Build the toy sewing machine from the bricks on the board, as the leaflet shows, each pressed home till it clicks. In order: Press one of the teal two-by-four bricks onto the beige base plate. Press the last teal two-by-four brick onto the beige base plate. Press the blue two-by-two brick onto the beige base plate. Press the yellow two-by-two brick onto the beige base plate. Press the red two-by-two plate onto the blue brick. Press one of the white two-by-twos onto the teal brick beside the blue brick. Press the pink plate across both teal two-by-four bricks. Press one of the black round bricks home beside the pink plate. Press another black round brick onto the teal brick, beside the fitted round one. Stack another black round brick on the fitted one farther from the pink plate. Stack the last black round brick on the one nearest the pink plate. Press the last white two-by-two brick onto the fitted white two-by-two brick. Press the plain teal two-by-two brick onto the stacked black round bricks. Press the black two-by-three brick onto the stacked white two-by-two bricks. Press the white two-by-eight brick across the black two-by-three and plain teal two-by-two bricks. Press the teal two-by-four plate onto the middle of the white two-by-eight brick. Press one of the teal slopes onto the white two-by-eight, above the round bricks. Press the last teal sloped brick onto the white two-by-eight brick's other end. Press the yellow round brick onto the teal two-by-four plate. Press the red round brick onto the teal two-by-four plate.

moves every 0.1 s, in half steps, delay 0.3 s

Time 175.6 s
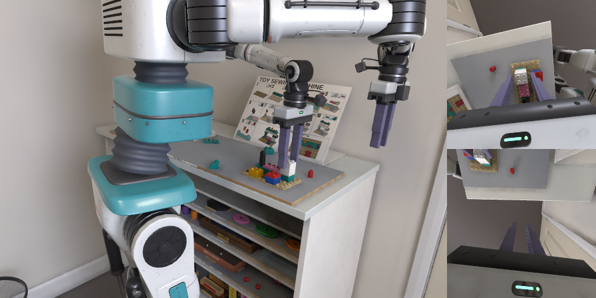C518 R608561468499600498576502565026e575487403 L552583478499600499429499430047e505501535

L498474537500506500500
L494488562499512502500
L494500581499520502500
L493508590500524500500
L494512593500526500500
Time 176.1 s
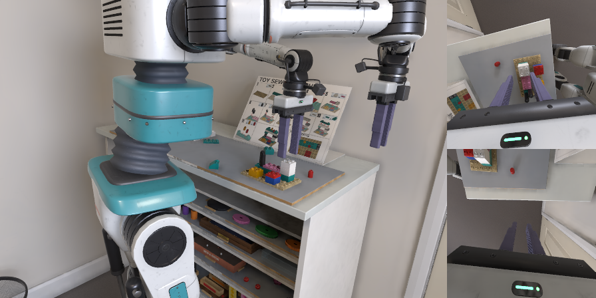C518 R608561468499600498576502565026e575487403 L552576486499600499425499434047e502497542

L494512593500528500500
L494512593500530500500
L495510591500530500500
L495510591500530500500
L493510590500530500500
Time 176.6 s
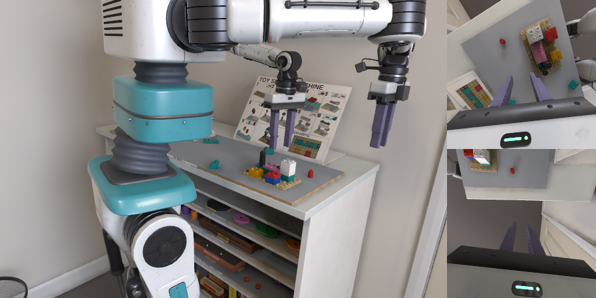C518 R608561468499600498576502565026e575487403 L550578509499600499412499453047e493497554

L493512590500528500500
L492516587500524500500
L495530572500520500500
L498544553503516499500
L499548528503510499500
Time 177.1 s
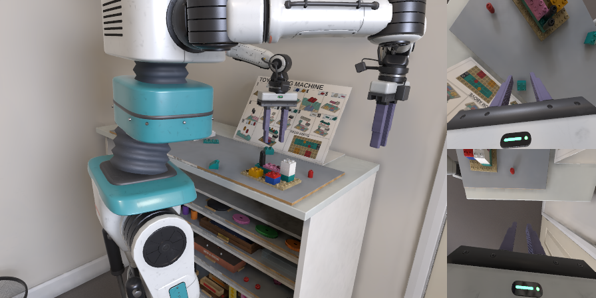C518 R608561468499600498576502565026e575487403 L548581534499600499402499479047e482498565

L499544509500506500500
L499532502
L500520500
hold
hold
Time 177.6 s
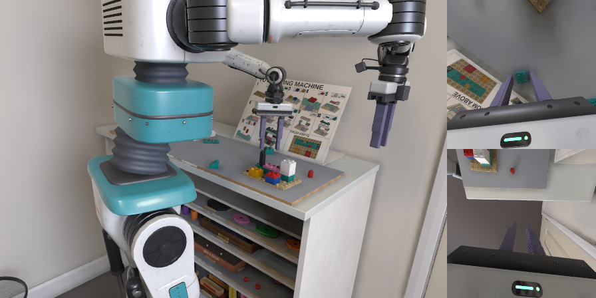C518 R608561468499600498576502565026e575487403 L547593544498600499401498490047e479504567

L500500500
hold
L500500500500500500460
L500500500500500500460
L500500500500500500460
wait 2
L500500500500500500469
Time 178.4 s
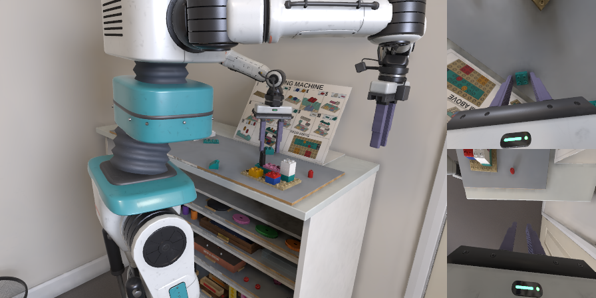C518 R608561468499600498576502565026e575487403 L547595544499600499401499490047e479504566

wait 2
L498492499
L498484499
L501470498
L501456498500498500500
L496444491500490500500
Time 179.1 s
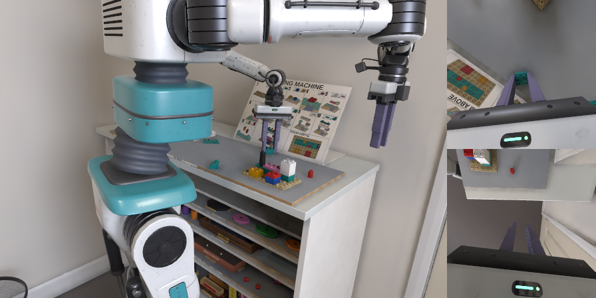C518 R608561468499600498576502565026e575487403 L547594543499600499401499490030e479504567

L492438479500482500500
L487448449502476501500
L483462426501470503500e514474492
L481474417499468502500
L482482420500466500500
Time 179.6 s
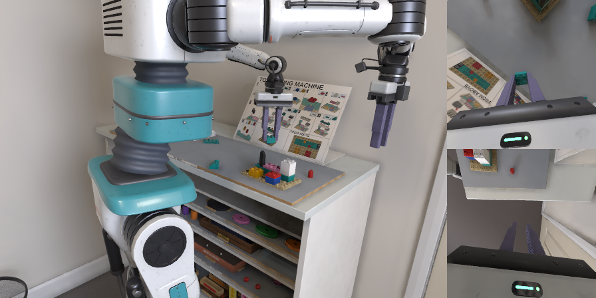C518 R608561468499600498576502565026e575487403 L547581541500600499402499483030e477498569

L480484419500466500500
L480484419500466500500
L481482417499466502500
L481482417499468502500
L482484423500472500500
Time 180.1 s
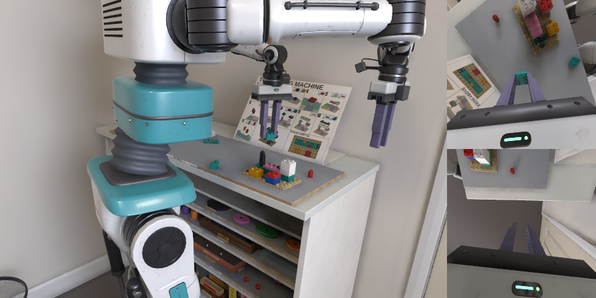C518 R608561468499600498576502565026e575487403 L542574519499600500411500454030e483493565

L484492431500478500500
L489508450500486500500
L492524471
L496528488497498501500
L499522497
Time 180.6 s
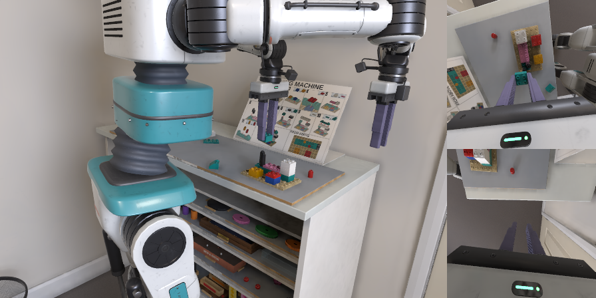C518 R608561468499600498576502565026e575487403 L537570498499600500428500431030e491492557

L501512503
hold
L500500500501500498500
hold
hold
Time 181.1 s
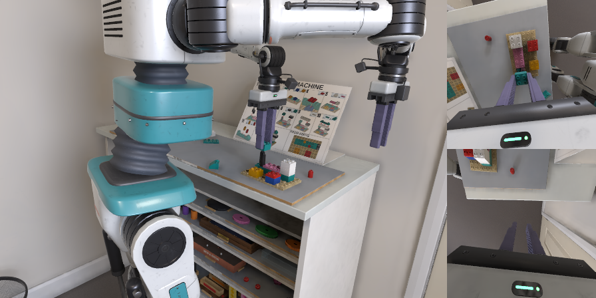C518 R608561468499600498576502565026e575487403 L536575494499600499430499429030e493495555

L500504500
L502506501
L502508501
L500508500
hold
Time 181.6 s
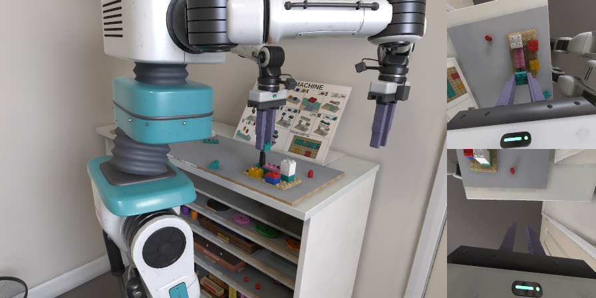C518 R608561468499600498576502565026e575487403 L536575494500600500430500429030e493495555

hold
hold
L500502500
hold
L500502500
L500502500
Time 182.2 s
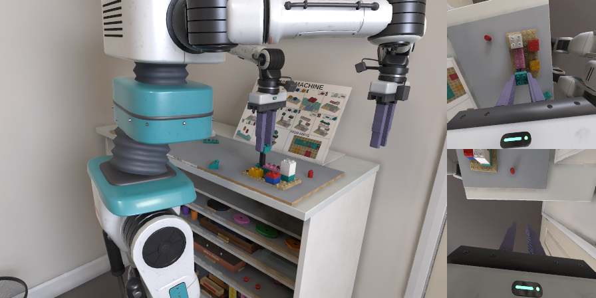C518 R608561468499600498576502565026e575487403 L536577494500600500430499429030e493496555

L499504502
hold
L499502502
L500502500
L500504500
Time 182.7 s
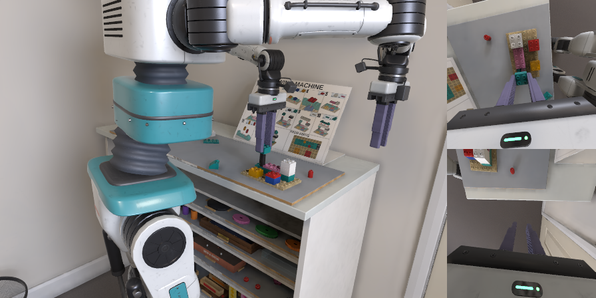C518 R608561468499600498576502565026e575487403 L536578495500600500430499429030e493496555

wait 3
L499506502
L499510502
L500510500
L500510500
hold
L499512502
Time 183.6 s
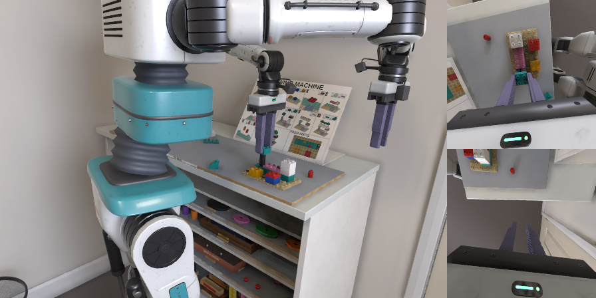C518 R608561468499600498576502565026e575487403 L536578495500600500430500429030e493497555

L499514502
hold
hold
hold
R502498501 L500502500
L500504500
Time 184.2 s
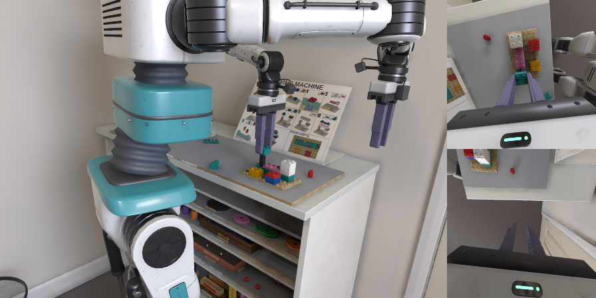C518 R608561468499600498576502565026e575487403 L536579495500600499430499429030e493497555

hold
R500500500
hold
hold
L500500500
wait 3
L500500500500500500518
hold
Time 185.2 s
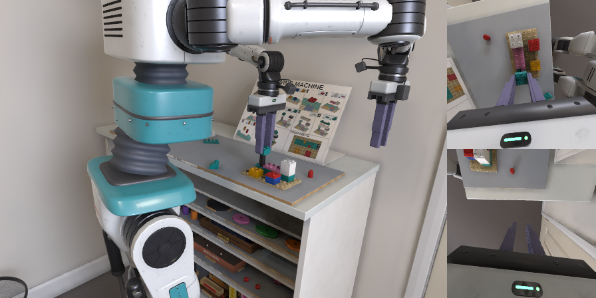C518 R608561468499600498576502565026e575487403 L536579495500600499430499429030e493497555

hold
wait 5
L500496500
hold
hold
hold
